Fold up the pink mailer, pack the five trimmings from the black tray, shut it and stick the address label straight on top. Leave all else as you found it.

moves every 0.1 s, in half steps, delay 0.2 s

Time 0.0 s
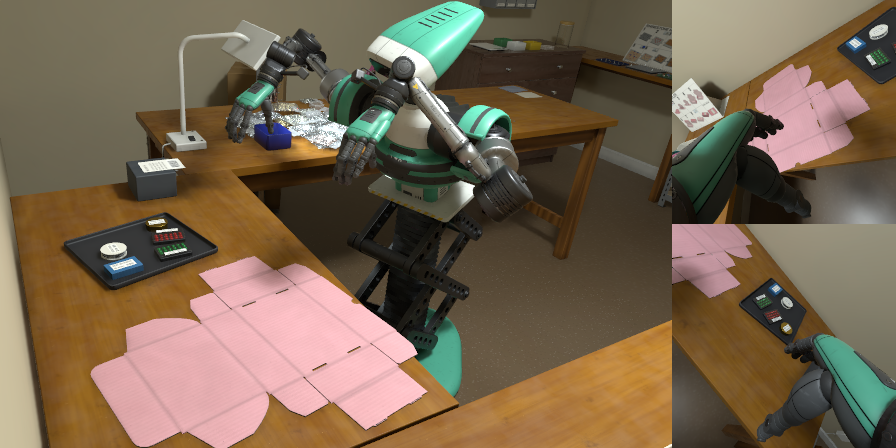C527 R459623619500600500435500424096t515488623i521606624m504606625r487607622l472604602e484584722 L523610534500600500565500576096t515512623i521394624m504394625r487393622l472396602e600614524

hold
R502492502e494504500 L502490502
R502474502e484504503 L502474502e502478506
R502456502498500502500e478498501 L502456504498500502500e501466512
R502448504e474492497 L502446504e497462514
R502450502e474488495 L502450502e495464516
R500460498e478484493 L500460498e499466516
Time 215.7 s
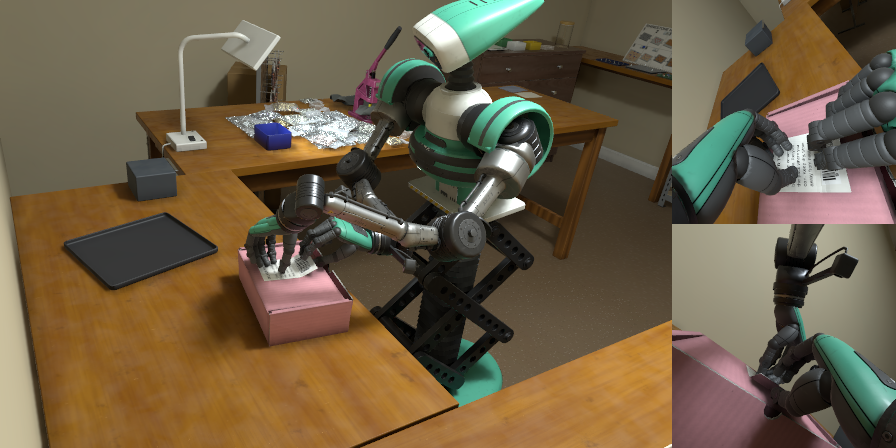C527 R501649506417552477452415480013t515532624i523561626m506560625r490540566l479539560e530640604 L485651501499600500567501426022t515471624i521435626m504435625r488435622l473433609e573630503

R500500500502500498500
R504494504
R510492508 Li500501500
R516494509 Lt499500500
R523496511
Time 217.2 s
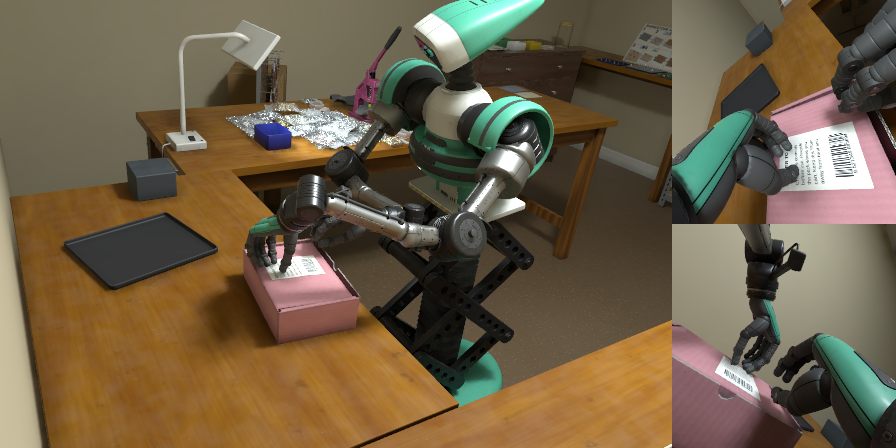C527 R505645525419554477451416478012t515533624i523561626m506560625r490540566l479539560e518645622 L485651501499600501567501426020t517470625i521435625m504436625r488435622l473433609e574630503

R440494593502500496500e454498596 Lt494503500
R447494578e466494584 Lt493503500
R470496541 Lm501498501
R488500511502502500500
hold
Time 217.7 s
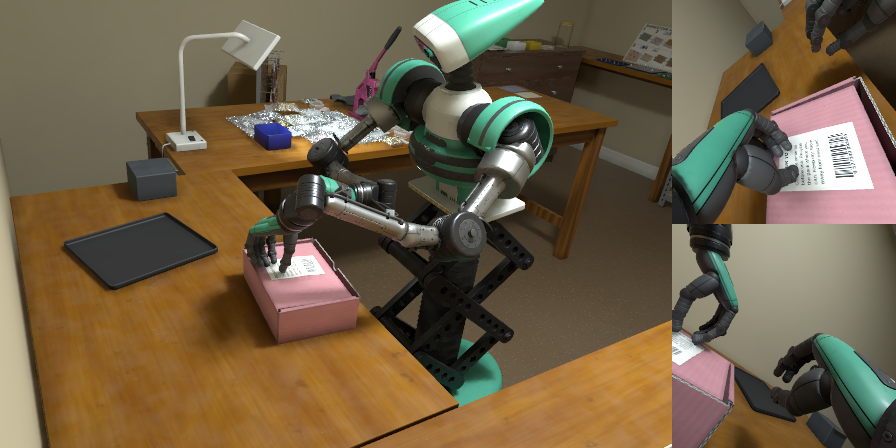C527 R492643548420556477448417478012t515533624i523561626m506560625r490540566l479539560e508644643 L485651502499600501567501426021t516471624i521435625m503436625r488435622l473433609e574630503

hold
Lt494503500
hold
L498504496
L498492496500496500500
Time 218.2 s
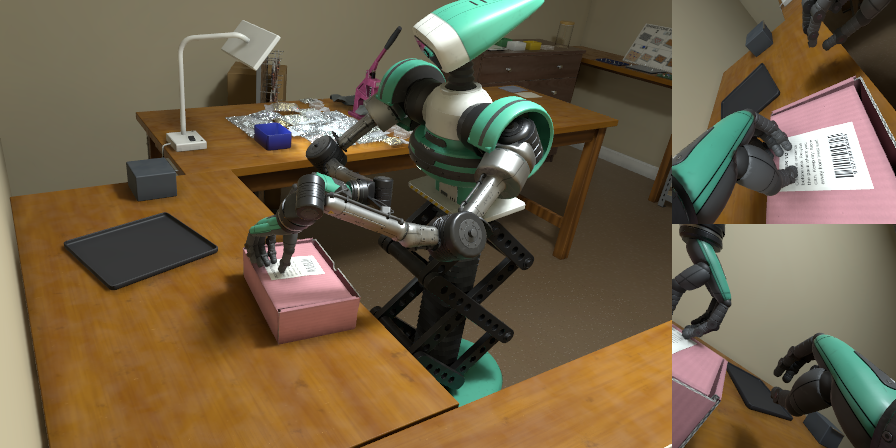C527 R491643548420556478448417477012t515533624i523561626m506560625r490540566l479539560e508644643 L485651501499600501567501426021t514471624i521435625m504436625r488435622l473433609e574630503

L500486498500480500500t498502500
L506486502500460502500t503499500
L512492505502452502500t505498500m500501499
L512496505502450502500t505498500
L510500504500450500500
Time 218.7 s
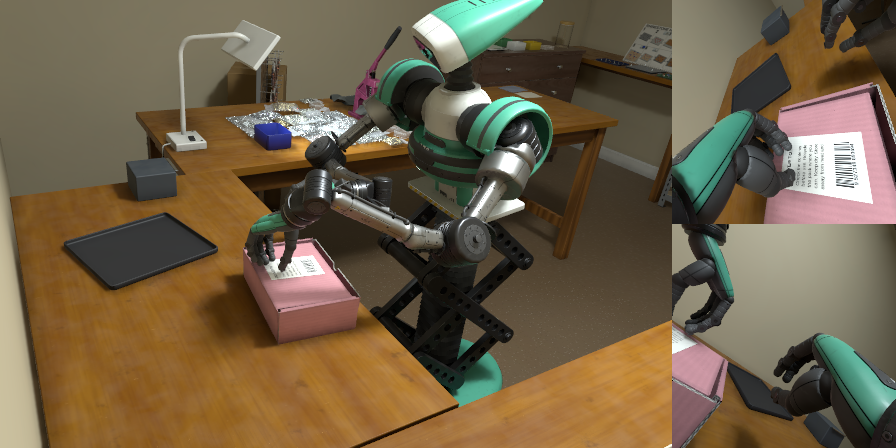C527 R491643548420556478448417477012t515533624i523561626m506560625r490540566l479539560e508644643 L486649502498600501583502444023t512472624i521435625m504434626r488435622l473433609e579634502

L508502506500450500500
L510500506500448502500
L512500505500448502500
L514502505500450502500
L512504503500450500500
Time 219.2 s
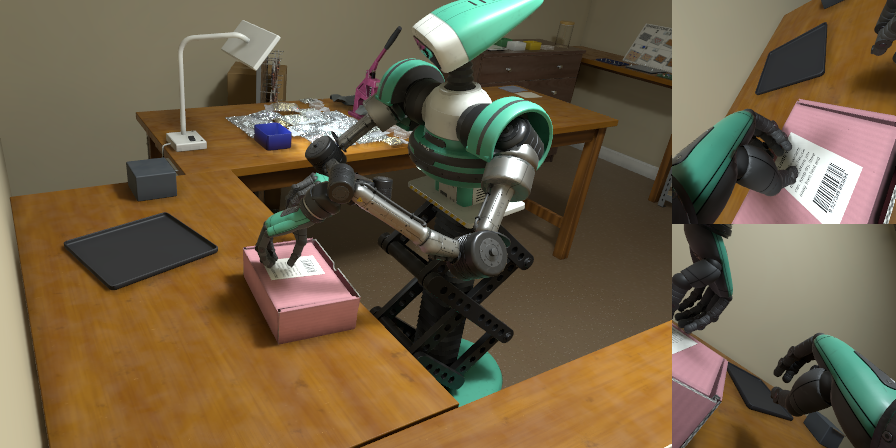C527 R491643548420556478448418477012t515533624i523561626m506560625r490540566l479539560e508644643 L488649503497600500599503488022t515471624i521435625m504435625r488435622l473433609e587640502

L508506504500450500500
L504508504500454500500
L502514502500462500500
L500518500500472500500
L500516500500486500500
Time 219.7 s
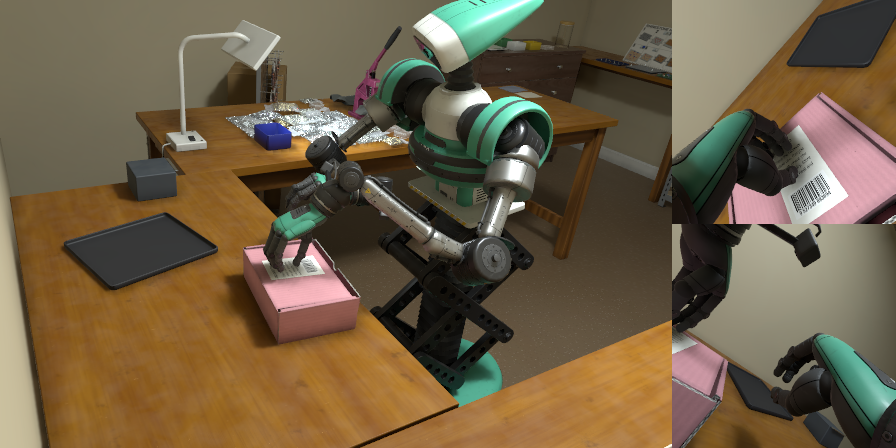C527 R491643548420556478448418477012t515533624i523561626m506560625r490540566l479539560e508644643 L490651503496600499595504531022t515471624i521435625m504435625r488435622l473433609e590644505

hold
L500512500500500498500
R498502498 L498512500
L498502498500500500500
Lt502501501
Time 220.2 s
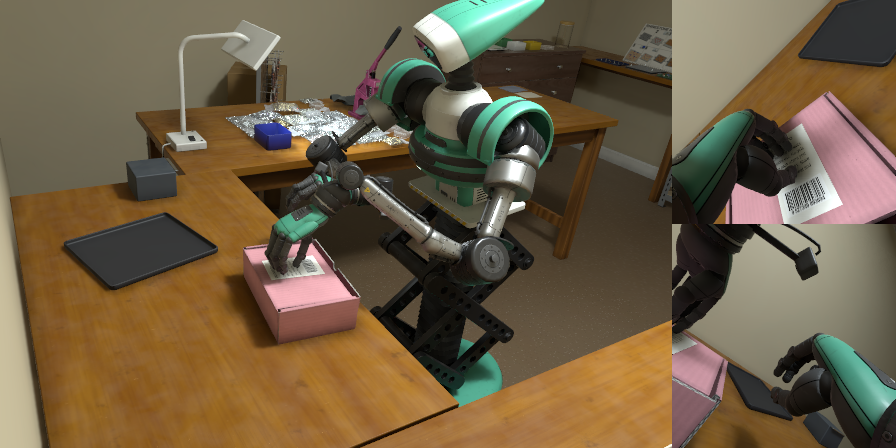C527 R491643548420556478448417477012t515533624i523561626m506560625r490540566l479539560e508644643 L491651503496600499593504537021t514471624i521435625m504435625r488435622l473433609e589645506

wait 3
L500500500500500500500
hold
hold
Lt501500500
Lt501501500i500499500m500498500r500498500l500498500
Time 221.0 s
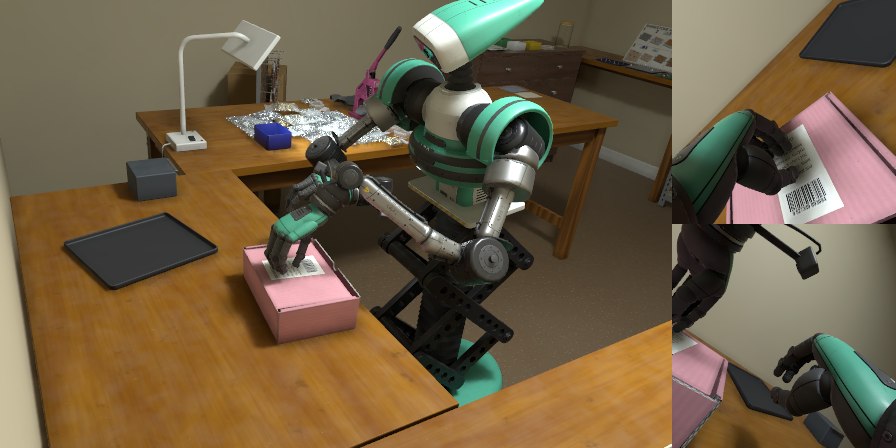C527 R491643548420556478448417477012t515533624i523561626m506560625r490540566l479539560e508644643 L490651503496600499593504538022t515472625i521435625m504435625r488435622l473433609e589645506

Lt501508500i500493500m500493500r500492500l500493500
Lt501516500i500488500m500487500r500489500l500488500
Lt500523499i500484500m500484500r500485500l500486500
Lt500527498i500483500m500483500r500483500l500486500
Lt499525497i500482500m500483500r500483500l500486498
Lt499513499i500485500m500484500r500483500l500488497
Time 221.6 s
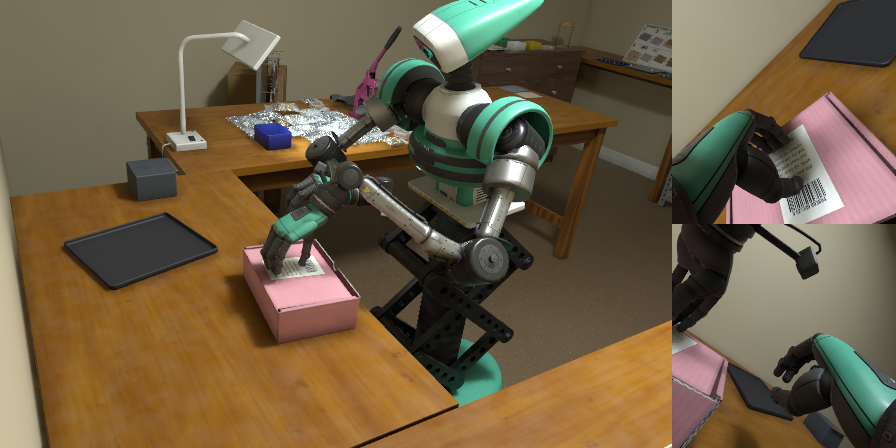C527 R491643548420556478448418477012t515533624i523561626m506560625r490540566l479539560e508644643 L490651503496600499593504538062t516494624i521418625m504417625r488418622l473416610e589645506

Lt499503501i500490500l500491496
Ll500494497
Lt500498501
hold
L500506502t500499500
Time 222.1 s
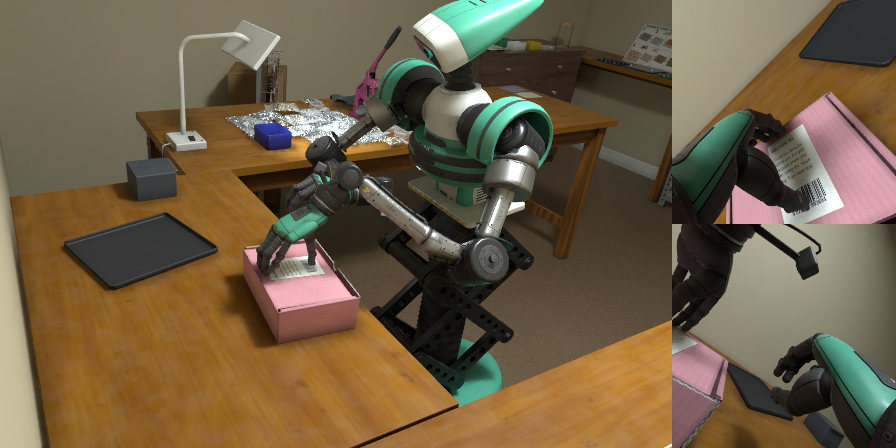C527 R491643548420556478448418477012t515533624i523561626m506560625r490540566l479539560e508644643 L490651503496600499593504538090t515506624i521402625m504402625r488401622l473405607e589645506

L502512504
L502512504
L502512502500502498500
hold
hold
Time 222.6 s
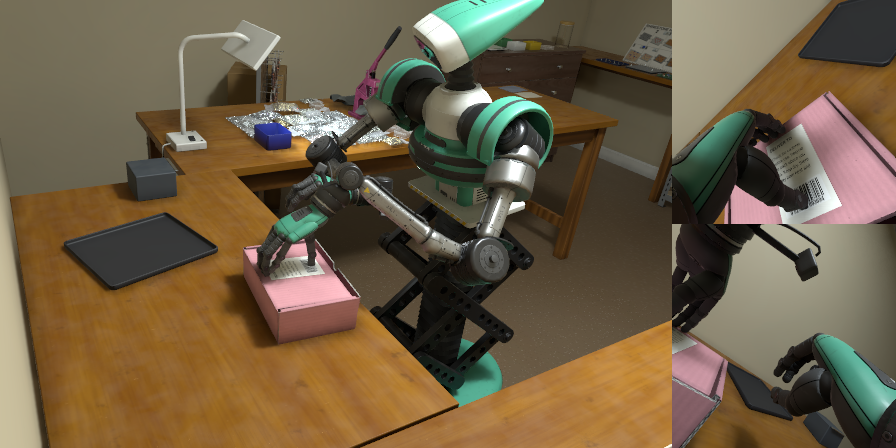C527 R491643548420556478448417477012t515533624i523561626m506560625r490540566l479539560e508644643 L491651503496600499593504537088t514504624i521402625m504401625r488401622l473405607e589645506

L506478496
L511448483500504500500
L524446451500512502500
L538470420500518504500
L544490404500522504500
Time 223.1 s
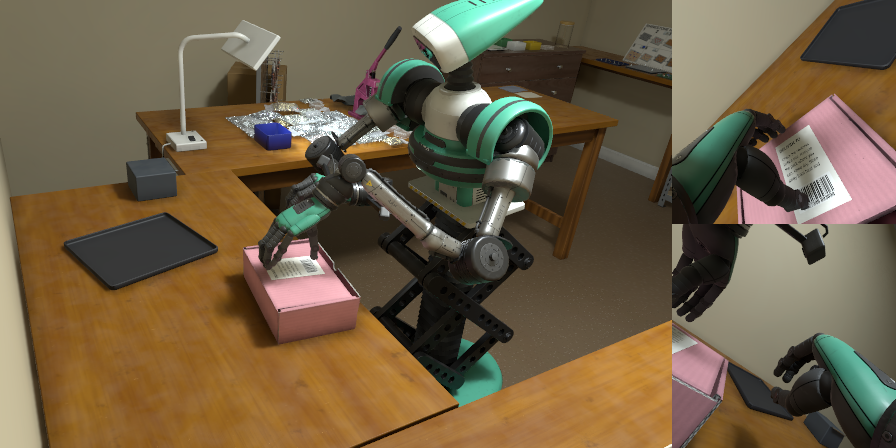C527 R491643548420556478448418477012t515533624i523561626m506560625r490540566l479539560e508644643 L493644499496600499594504533089t515505624i521402625m504401625r488401622l473405607e589642503

L542496400500522502500
L542496402500522502500
L544496406498522504500
L546494408498522504500
L544494414500522502500
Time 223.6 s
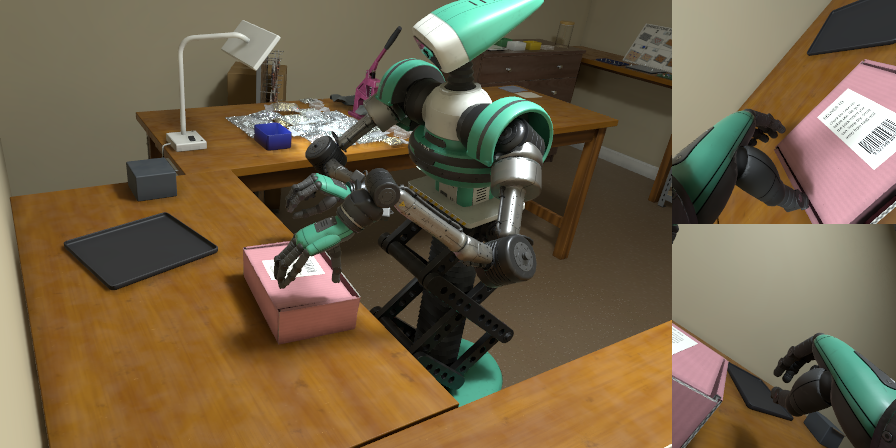C527 R491643548420556478448418477012t515533624i523561626m506560625r490540566l479539560e508644643 L504642473493600499599507513089t515505624i521402625m504401625r488401622l473405607e601637496

L528496445500514502500
L509498480
hold
hold
hold
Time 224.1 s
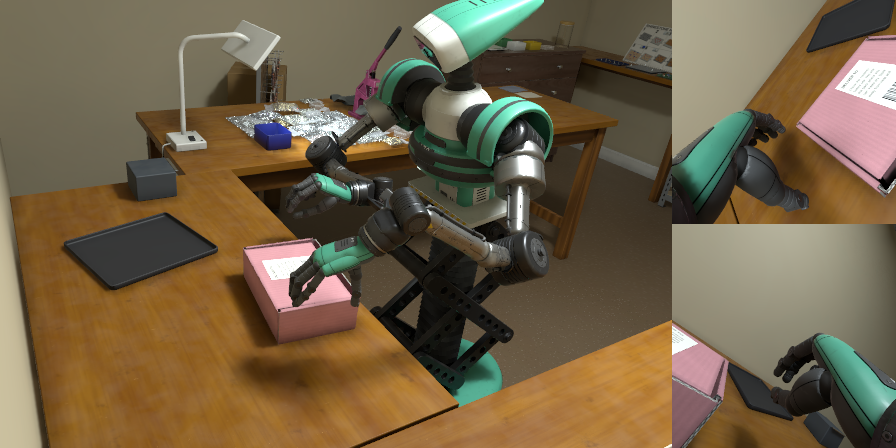C527 R491643548420556478448418477012t515533624i523561626m506560625r490540566l479539560e508644643 L510642461491600500600509503089t515505624i521402625m504401625r488401622l473405607e604634493

hold
L502500500
hold
hold
hold
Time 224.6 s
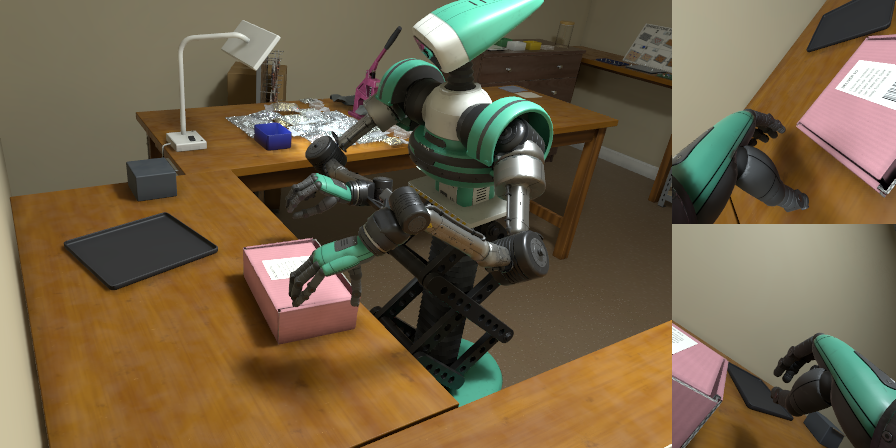C527 R491643548420556478448418477012t515533624i523561626m506560625r490540566l479539560e508644643 L510642461491600500600508503089t515505624i521402625m504401625r488401622l473405607e604634493

hold
hold
hold
hold
hold
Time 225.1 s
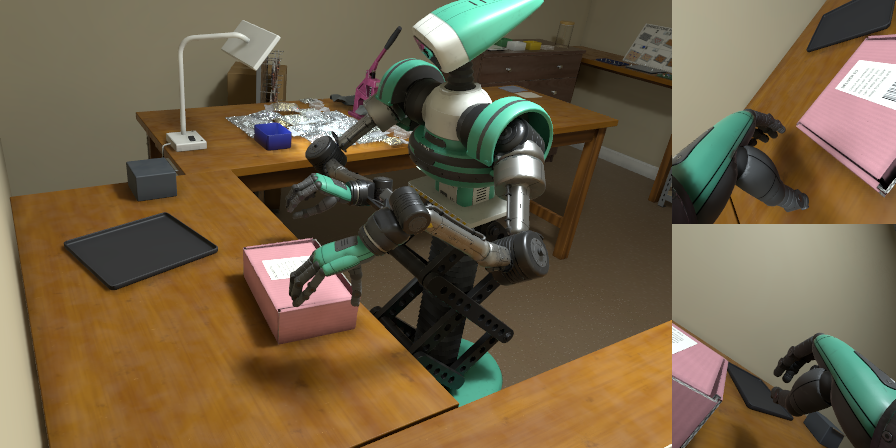C527 R491643548420556478448418477012t515533624i523561626m506560625r490540566l479539560e508644643 L510642461492600500600508503089t515505624i521402625m504401625r488401622l473405607e604634493

done
